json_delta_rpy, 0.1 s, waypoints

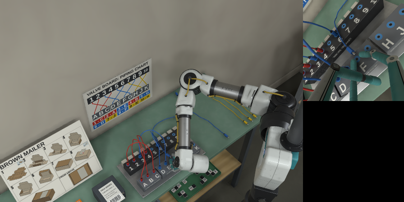R 447 -90 69, 52 -42 -74, -74 21 -64, 41, tips 0 54 154, 19 11 201, -5 3 199. Base. Camera 201 843 1565, 23 -63 -74, -94 -33 -2

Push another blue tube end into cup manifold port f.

{"arm": {"position": {"x": -0.8, "y": -1.6, "z": 4.1}, "rotation": {"roll": 2.0, "pitch": 1.5, "yaw": 0.5}, "thumb": {"thumb_x": 0.0, "thumb_y": 0.1, "thumb_z": 0.1}, "index": {"index_x": 0.5, "index_y": 0.5, "index_z": 0.5}, "middle": {"middle_x": 0.2, "middle_y": 0.0, "middle_z": 0.0}}, "base": {"forward": 0.0, "left": -0.7, "turn_left": 0.0}}
